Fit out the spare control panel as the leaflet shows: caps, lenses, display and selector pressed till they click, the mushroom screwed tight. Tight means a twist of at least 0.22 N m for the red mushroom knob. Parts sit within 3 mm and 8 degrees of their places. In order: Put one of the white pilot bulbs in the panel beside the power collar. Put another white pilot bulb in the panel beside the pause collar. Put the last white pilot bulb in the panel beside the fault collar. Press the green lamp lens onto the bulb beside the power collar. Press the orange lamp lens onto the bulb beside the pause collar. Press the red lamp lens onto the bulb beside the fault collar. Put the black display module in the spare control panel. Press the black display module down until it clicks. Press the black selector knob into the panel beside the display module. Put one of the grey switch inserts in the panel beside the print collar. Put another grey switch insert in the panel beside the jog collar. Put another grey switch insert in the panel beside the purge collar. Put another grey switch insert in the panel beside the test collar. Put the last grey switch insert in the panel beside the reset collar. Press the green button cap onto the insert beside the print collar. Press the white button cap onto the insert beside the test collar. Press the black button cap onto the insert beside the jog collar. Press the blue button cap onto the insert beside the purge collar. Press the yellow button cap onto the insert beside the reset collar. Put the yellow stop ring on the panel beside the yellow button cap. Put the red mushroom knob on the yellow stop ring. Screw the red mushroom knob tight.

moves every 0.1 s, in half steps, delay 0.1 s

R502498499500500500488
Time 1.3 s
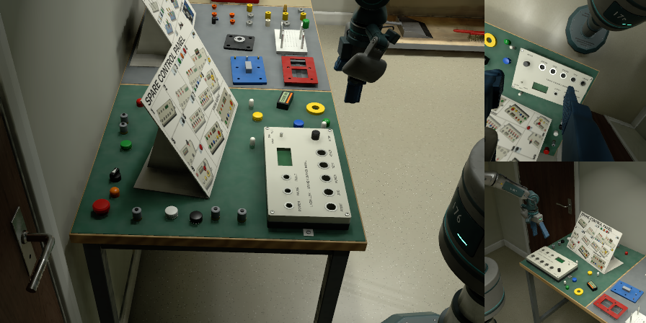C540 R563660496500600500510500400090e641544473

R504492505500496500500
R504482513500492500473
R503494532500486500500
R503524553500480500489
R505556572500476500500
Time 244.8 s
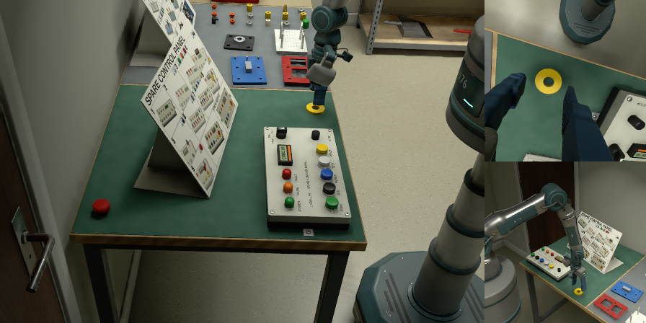C540 R562718578500599490499490401065e590563573

R504536501
R502530499
R503528497
R503526497
R501516498
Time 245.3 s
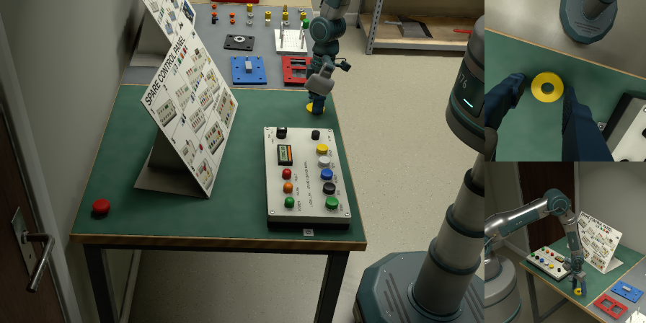C540 R562726578500599489499489401065e587570574

hold
R502498499
hold
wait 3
R502500499
R502504501
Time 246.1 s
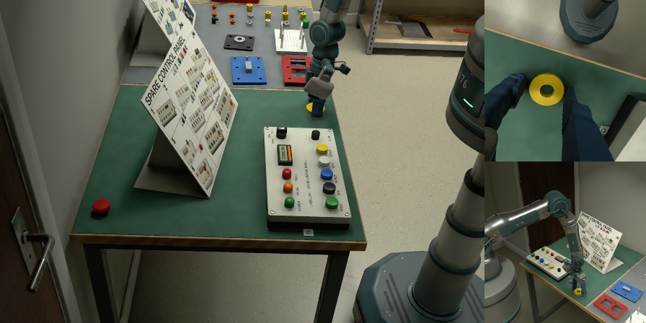C540 R562727579500599490499490401065e587572575

R502508501
R502508501
R503498497
hold
hold
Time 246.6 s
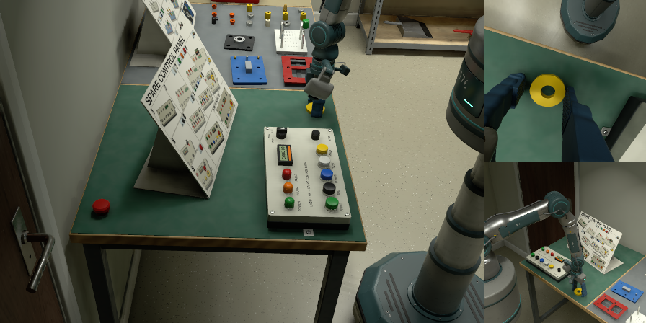C540 R562728579500599490499490401065e587572575

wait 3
R502496499500500500460
R502498499500500500460
R502498499498500501460
R504498499498500501460
R503500495500500500460
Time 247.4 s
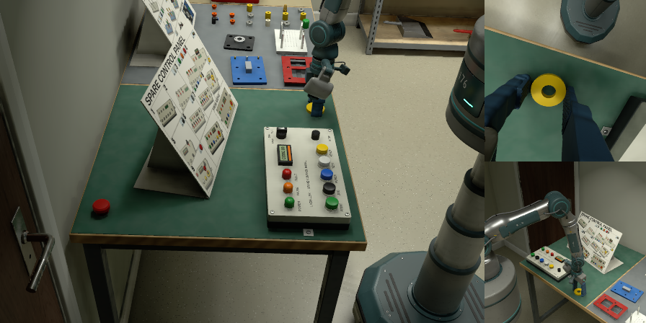C540 R562728579500599490499490401055e587572575

R503500495500500500490
R503500495498500501490
R502498499498500501490
hold
hold
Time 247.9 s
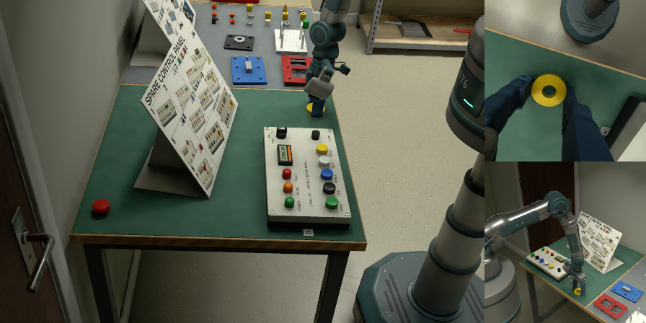C540 R562728579500599490499490401054e587572575

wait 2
R501486498
R503470495500498500500
R502450485504488501500
R503440468508476500500
R501444441513468500500
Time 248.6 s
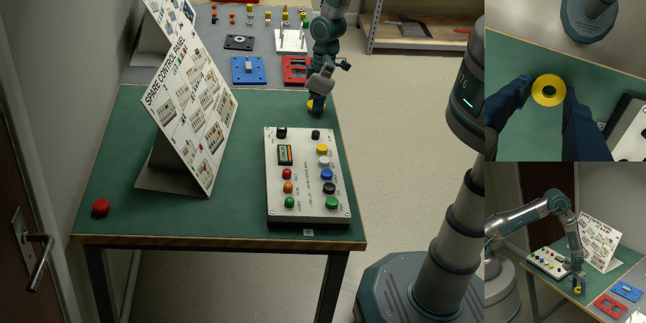C540 R562723578500600490502490400054e588567573

R499458421515466502500
R497468405511464501500
R497470401504464501500
R497470399500464500500
R499472400496464499500
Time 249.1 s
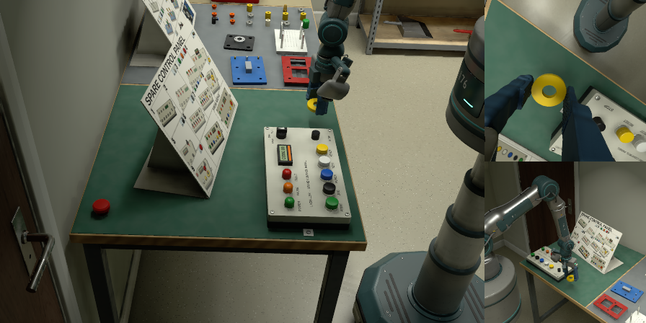C540 R561713559500600500531500405054e587556554

R499472400490464495500
R501476406485466492500
R499484421487472491500
R501496441490478495500
R500506466493484498500
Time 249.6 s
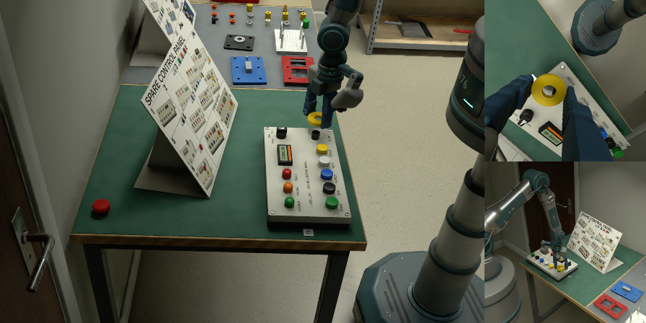C540 R560707536505600494557492419054e587552539

R500512487
R502508499498496501500
hold
hold
hold
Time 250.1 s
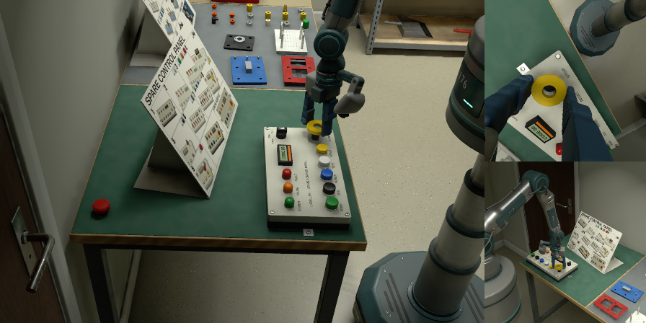C540 R560709531507599491564489424054e586554537

R502498499
hold
R501498502
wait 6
R502500499
R502504499
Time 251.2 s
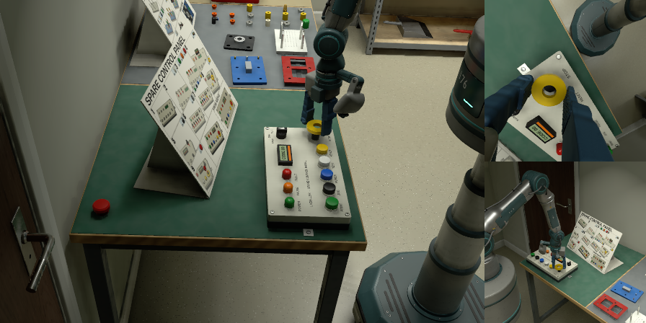C540 R560709532507599492564489424054e586554537

R502508499
R502510499
R502510499
R502510499
R502510499
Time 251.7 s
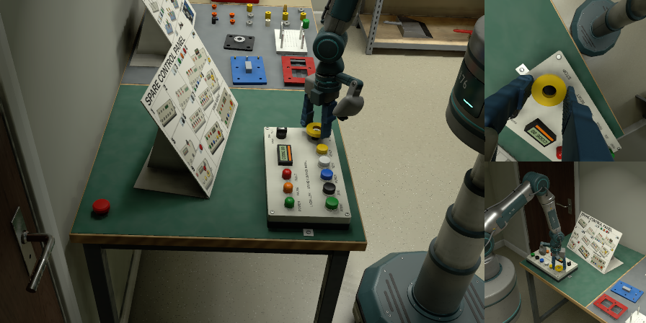C540 R560712532507599492564489424054e585557537

R502510499
R502510499
R502510499
R502510501
R502508501
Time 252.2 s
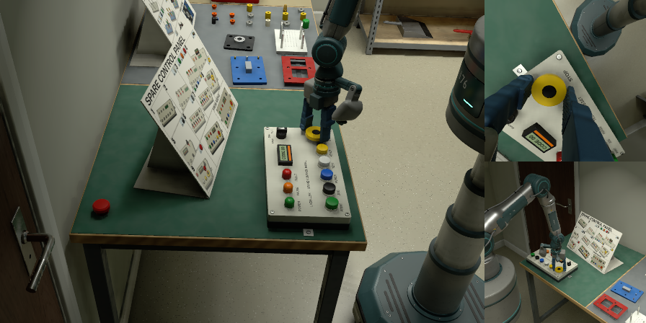C540 R560715532507599492564489424054e584560537

R502508499
R502506499
hold
hold
R502498499500500500515
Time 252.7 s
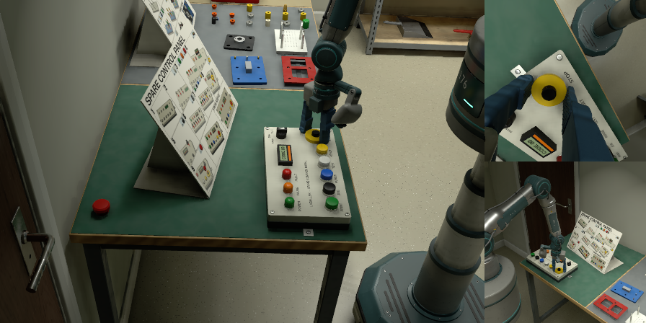C540 R560717532506599492564490424054e583561537

R502498499500500500511
hold
hold
hold
R502498501
hold
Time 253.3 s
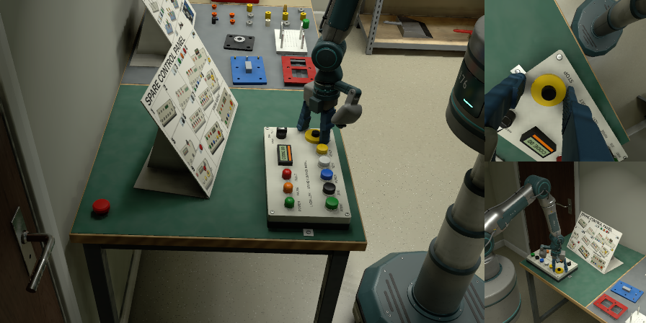C540 R560717531507599492564490424065e583561536

hold
hold
R504492499
R503484497
R505480496
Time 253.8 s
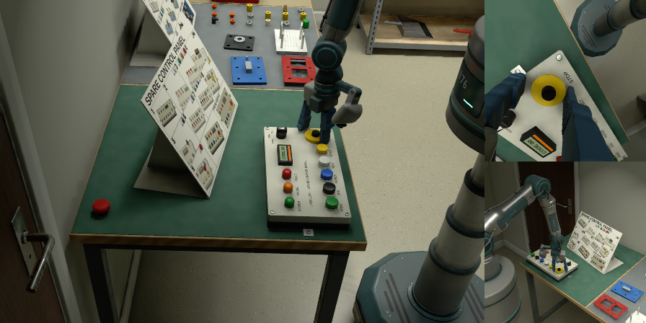C540 R560716532506599492564490424065e583561537

R502478493500498500497
R493464475500492500500
R477450452500482500497
R464454423502474499500
R454470403502468501500
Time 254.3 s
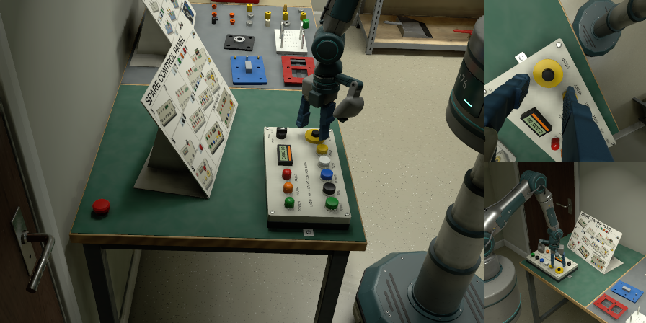C540 R556707523507599493571490431059e587554530

R449486394507464508500
R449492394508464512497
R453494391506464513500
R453494391503464510500
R455496390502464506500
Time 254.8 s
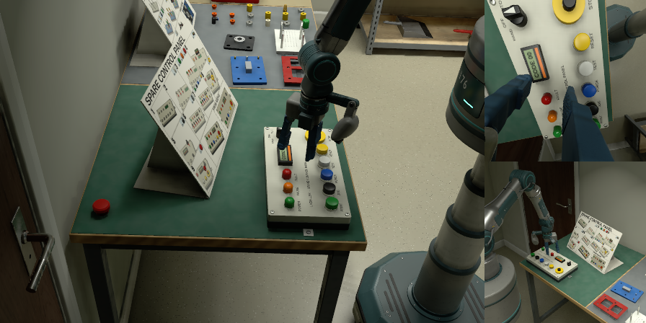C540 R543705496501600500590499456056e589558509

R456500390501464502500
R458500387498464501500
R461502391498464501503
R465502406498470501500
R474502428498476501500
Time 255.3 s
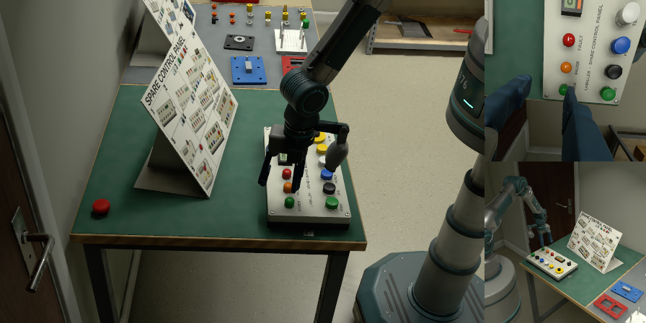C540 R532706468501600501599500485059e590570495

R486498460498486501495
hold
hold
hold
hold
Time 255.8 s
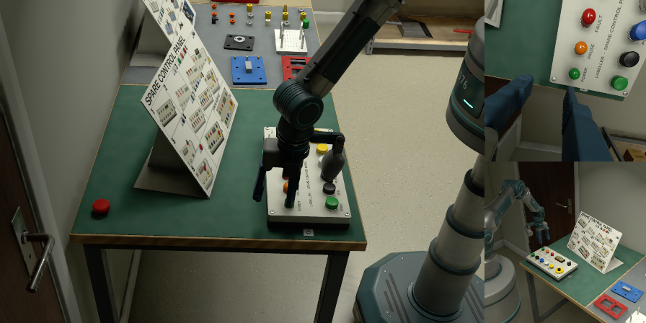C540 R530706463500600500600500491054e590573493

hold
hold
hold
R502496506
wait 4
B504500500
B512499500
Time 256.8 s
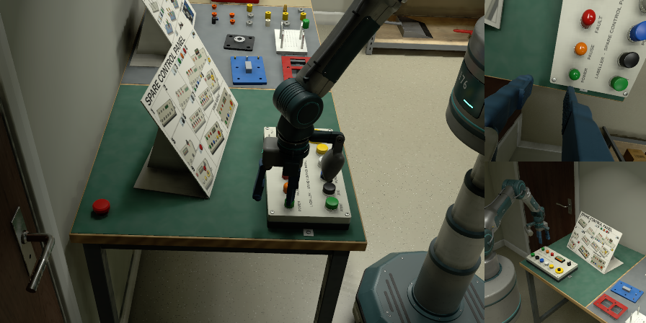C540 R530706463500600500600500491054e590573493

B522497500
B531496500
B539496500
B546495500
B552495500
